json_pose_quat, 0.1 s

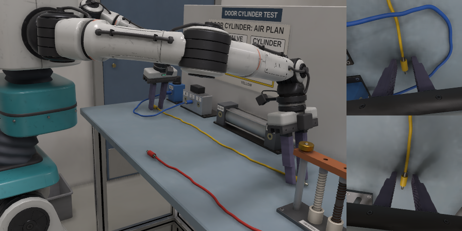R 500 -556 15, -2 -24 -97, 99 -11 0, 34. L 571 149 15, 2 24 -97, -99 12 0, 34. Base. Camera -211 -951 404, 59 75 -30, 79 -62 3
{"right": {"position": [0.500, -0.556, 0.015], "rotation": [0.081, 0.738, 0.663, -0.089], "gripper": 0.034}, "left": {"position": [0.571, 0.149, 0.015], "rotation": [0.089, -0.657, 0.744, 0.082], "gripper": 0.034}, "base": [0.000, 0.000, 0.000]}

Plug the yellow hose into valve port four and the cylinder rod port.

{"right": {"rotation": [0.082, 0.738, 0.664, -0.088], "gripper": 0.000}, "left": {"rotation": [0.089, -0.657, 0.744, 0.080], "gripper": 0.000}}
